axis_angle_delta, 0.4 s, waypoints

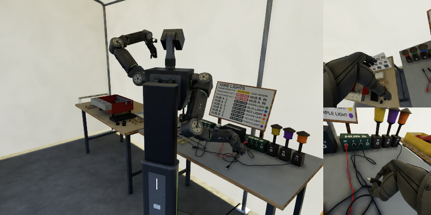R 162 -434 887, 43 25 -87, 34 -93 -10, 3, tips 15 25 91, 16 44 93, 6 37 53, -8 35 48, -18 33 43. L 479 306 1465, 0 0 -100, -100 0 0, 81, tips 13 10 103, 18 -89 104, 3 -90 105, -11 -90 102, -24 -88 86. Base. Camera -1211 -461 1570, 89 37 -28, 38 -92 0

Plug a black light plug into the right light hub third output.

right position: 2.4 -4.1 0.0; rotation: 0.32 0.14 -0.94 13.8; gripper: 0.0; thumb: 0.1 1.0 -0.5; index: 0.3 -1.4 -0.9; middle: 0.0 0.0 0.0; ring: 0.0 0.0 0.0; little: 0.0 0.0 0.0
left position: 0.0 0.0 0.0
base: 0.0 0.0 0.0
